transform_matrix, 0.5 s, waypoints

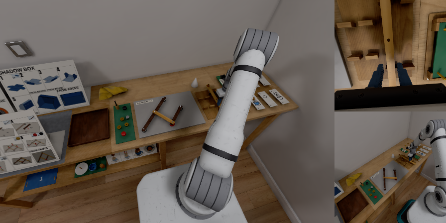R 520 -359 62, 0 0 -100, 2 -100 0, 30. Base. Head -14 53. Camera -4 132 803, 58 -14 -80, -24 -97 0
matrix: 1.000 0.020 0.000 0.520 0.020 -1.000 0.003 -0.359 0.000 -0.003 -1.000 0.062; gripper: 0.030
base: 0.000 0.000 0.000
head: -0.243 0.925

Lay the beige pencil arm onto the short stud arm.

matrix: 1.000 0.021 0.000 0.520 0.021 -1.000 0.003 -0.361 0.000 -0.003 -1.000 0.037
